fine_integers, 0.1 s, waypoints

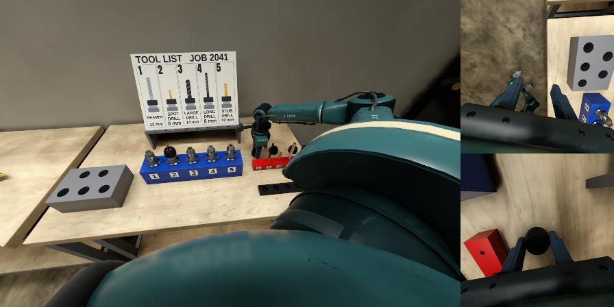R 406 -479 817, 0 1 -100, 83 -56 0, 42. L 493 266 1052, 0 0 -100, 64 -77 0, 50. Base. Head -40 46. Camera 91 -52 1336, 53 -45 -72, -64 -76 0
40614,-47879,81661,-27684,-14774,-91,4162,49290,26624,105180,-29511,-10741,-20,4985,0,0,0,-7004,7984

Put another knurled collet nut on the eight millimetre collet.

40670,-47920,81666,-27689,-14773,-98,3105,49298,26610,105135,-29483,-10851,-27,4985,0,0,3,-6865,7988
